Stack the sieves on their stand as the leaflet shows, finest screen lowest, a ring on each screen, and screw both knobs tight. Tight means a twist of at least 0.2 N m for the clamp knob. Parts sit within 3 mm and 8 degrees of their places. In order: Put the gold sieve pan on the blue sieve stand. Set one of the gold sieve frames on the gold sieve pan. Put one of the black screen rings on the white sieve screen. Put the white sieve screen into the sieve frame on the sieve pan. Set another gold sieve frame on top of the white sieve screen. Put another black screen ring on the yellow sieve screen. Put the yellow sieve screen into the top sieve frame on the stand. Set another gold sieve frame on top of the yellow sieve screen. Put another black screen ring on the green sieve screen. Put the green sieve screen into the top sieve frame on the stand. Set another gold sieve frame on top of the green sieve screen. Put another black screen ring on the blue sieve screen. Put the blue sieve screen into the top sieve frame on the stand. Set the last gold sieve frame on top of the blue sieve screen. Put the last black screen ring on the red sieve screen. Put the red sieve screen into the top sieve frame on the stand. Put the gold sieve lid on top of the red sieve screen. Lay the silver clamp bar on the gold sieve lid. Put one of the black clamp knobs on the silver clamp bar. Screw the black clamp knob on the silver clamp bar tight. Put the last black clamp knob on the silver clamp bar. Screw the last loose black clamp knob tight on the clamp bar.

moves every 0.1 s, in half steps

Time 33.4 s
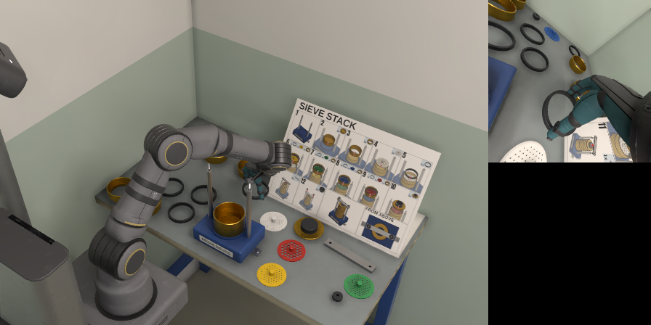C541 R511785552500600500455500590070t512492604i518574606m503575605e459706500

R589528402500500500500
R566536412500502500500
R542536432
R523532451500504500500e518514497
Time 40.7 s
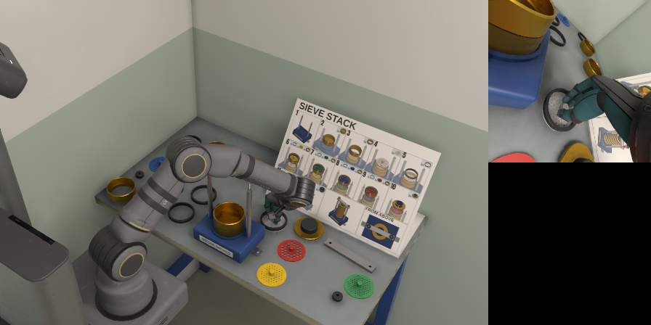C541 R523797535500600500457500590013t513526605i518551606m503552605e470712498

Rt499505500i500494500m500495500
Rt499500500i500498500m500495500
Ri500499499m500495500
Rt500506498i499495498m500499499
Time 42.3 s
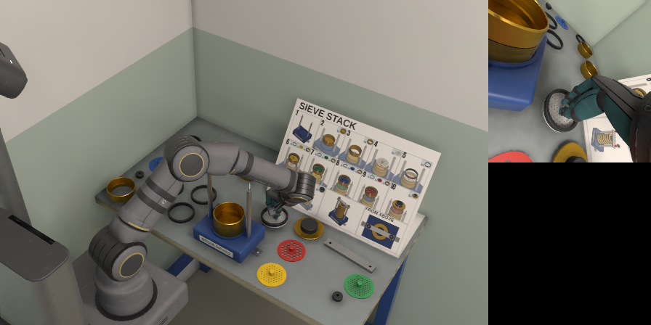C541 R523792535500600500457500590005t512530605i518547606m504548605e469710497

R487404471500514500500
R480392464499520502500i500491497
R474394463499524502500t502513495i500490496
R470406469499526502500
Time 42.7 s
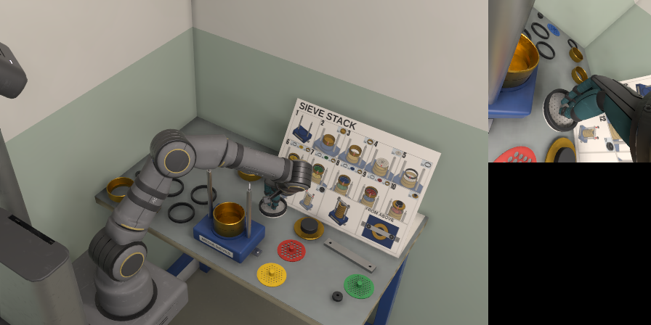C541 R521777530500600500465500594005t513530605i519547606m504548605e462702491

R466422474500526500500t502513496
R466434483502526501500i498492497m500495498
R464446490502526501500
R463454496499526502500
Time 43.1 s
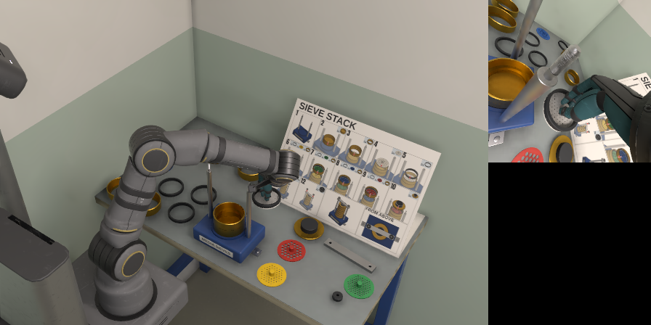C541 R516766527500600500478500598005t513530605i518547606m503548605e452695484

R462462497499526502500
R461466499499526502500
R461472499500526500500
R462476500500528500500
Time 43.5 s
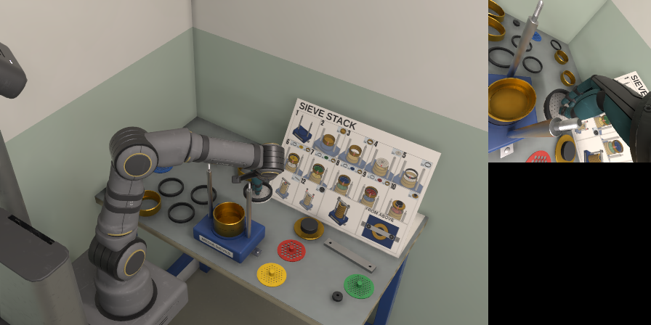C541 R510761527500600500492500600005t513530605i518547606m503547605e444691477

R463480498500528500500
R463484498500526500500
R463490496500526500500
R463494496500526500500
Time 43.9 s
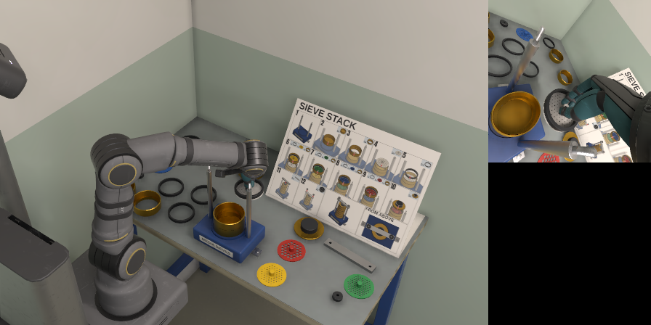C541 R504758526500600500507500600005t513530605i518547606m503547605e437689468

R464500494500526500500
R466504491500526500500
R467510489500526500500
R469518485500528500500e471506449
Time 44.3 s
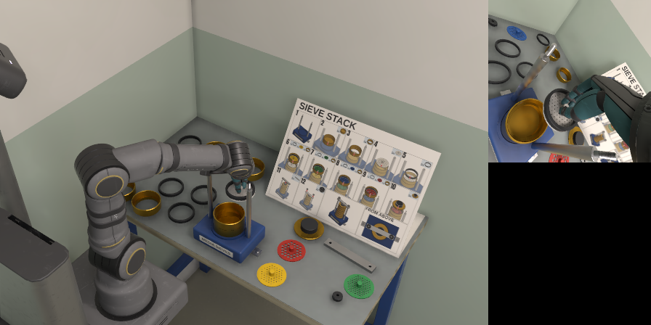C541 R498759525500600500520500598005t513530605i518547606m503547605e432689460

R471526482500528500500
R472534480500526500500
R477540481500524500500
R481542481499520502500
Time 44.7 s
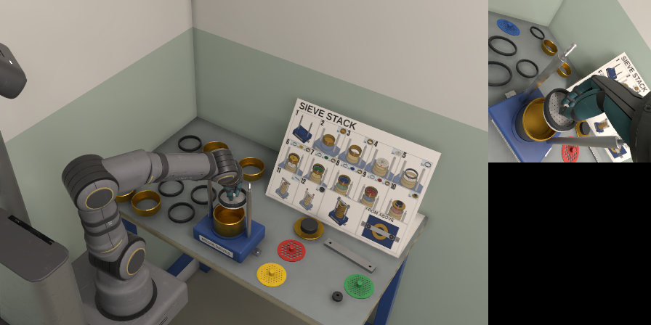C541 R494763522500600500534500594005t513530605i518547606m503547605e428690454

R486540484499516502500
R491532488499512502500
R495524492
R499514497500504500500
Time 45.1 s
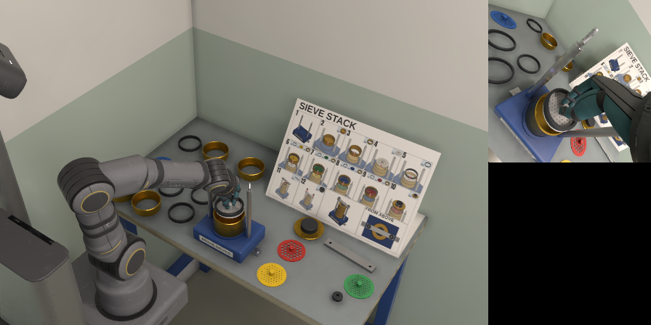C541 R492768520500600500541500591005t513530605i518547606m503547605e426690452

hold
R502504501
hold
hold
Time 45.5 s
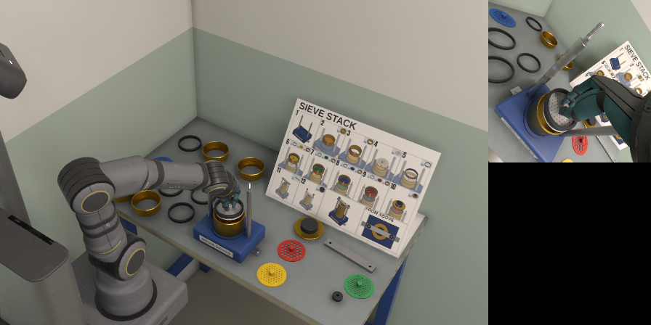C541 R492770520500600500542500591005t513530605i518547606m503547605e427690453

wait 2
R501502498
R501506498
R499510497
R500514500
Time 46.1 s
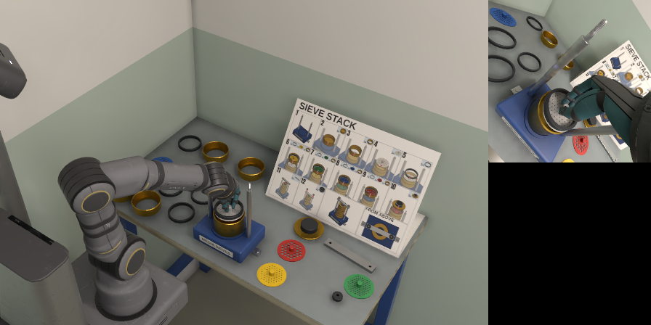C541 R492771520500600500542500591005t513530605i518547606m503547605e427690453

R500516500
R502516501
R502516501
R502516501
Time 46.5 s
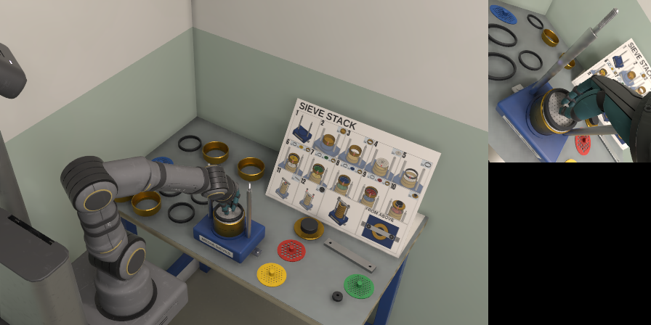C541 R492773520500600500542500591005t513530605i518547606m503547605e428690453

R502516501
R503516499
R503516499
R503516499
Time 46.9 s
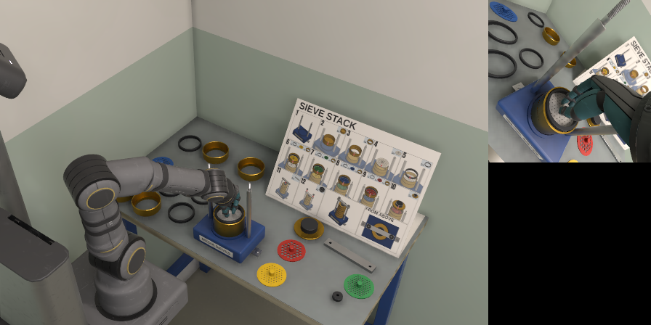C541 R492775520500600500542500591005t513530605i518548606m503548605e429690454

R502516501
R502516501
hold
Rt500512496i499490496
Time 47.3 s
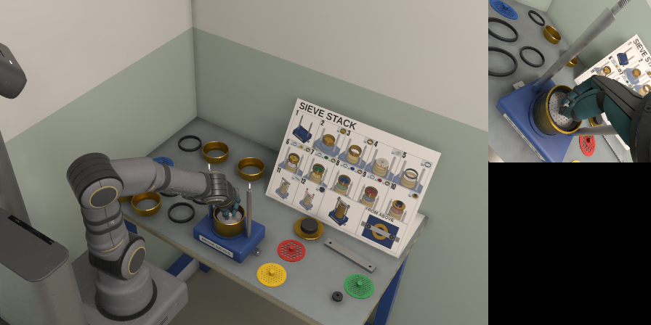C541 R492778520500600500542500591005t513530605i518547606m503547605e430690455

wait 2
Rt500509497i500493497m500497498
Rt500503499i500498499m500499499
Rt500499500i500501500m500501500
Rt500499500i499501500m500502500
Rt500498500i500502500m500502500
Rt500498500i500502500m500503500
Rt500495500i500507500m500506500
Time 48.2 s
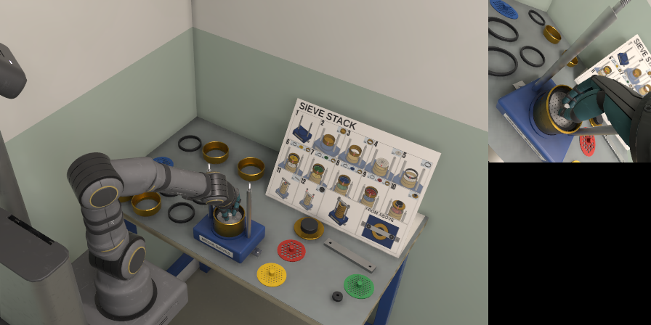C541 R492778520500600500542500591010t513527605i518550606m503550605e430690455

Rt500494499i500508499m500507500
hold
Rt500498500i500503500
R502498501
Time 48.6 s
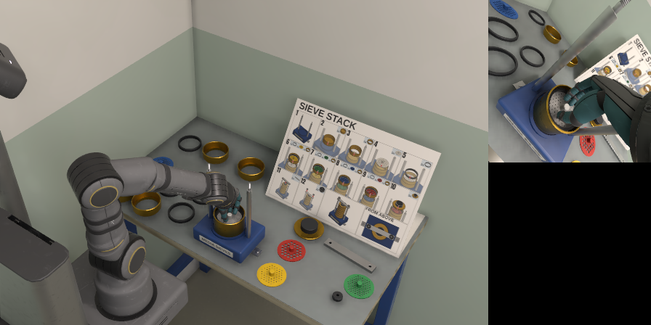C541 R492778520500600500542500591023t512522604i518557605m503557605e430690455

R502484501i500499500m501500500
R502466504t500497500i500502500m501503500
R505448519500502500500t500491500i500508500m500508500
R510438541500504500500t500486500i500514500m500513500
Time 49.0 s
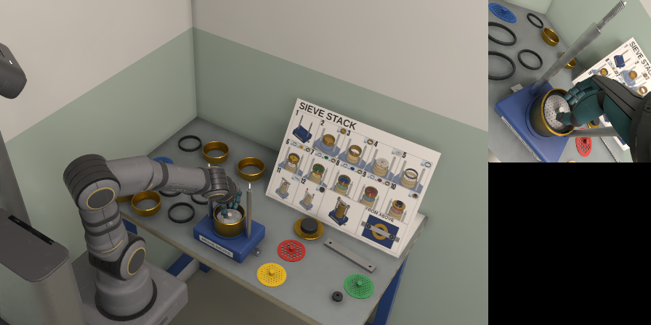C541 R492773521500600500542500591032t512517605i518562605m503562605e429690454

R515434575500508500500t500483500i500517500m500517500
R514436603500512500500t500482500i500518500m500518500
R502444626500516500500t500482499i500518499m500518500
R483456633500520500500t500482496i500517496m500518498
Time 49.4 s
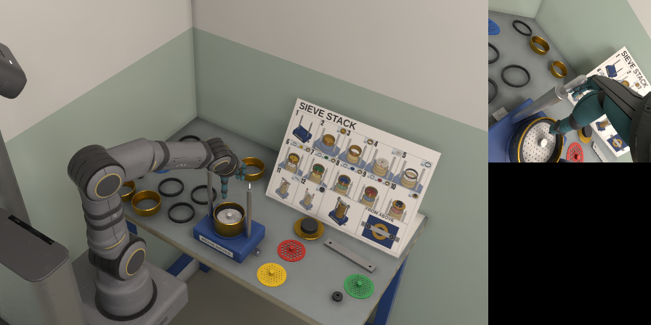C541 R494763536500600499548501588076t512496605i518584605m503583605e430689460

R445474619503526499500t500484495i500514495m500515496
R411492595503530499500
R380510565503530499500m500505498
R365524539503530499500
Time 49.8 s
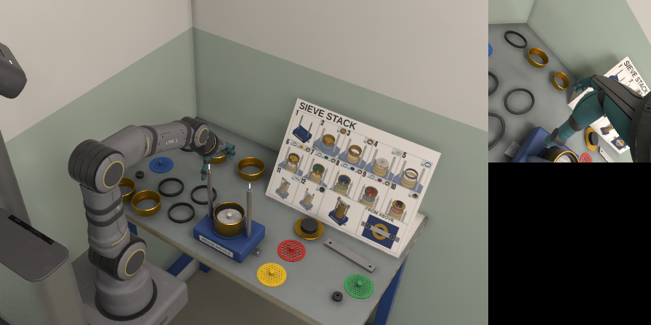C541 R481762550500600499560501580081t512483600i518595601m503596602e430689465

R359536519503528499500
R359544504502528501500
R360550498502528501500
R362556495502528501500
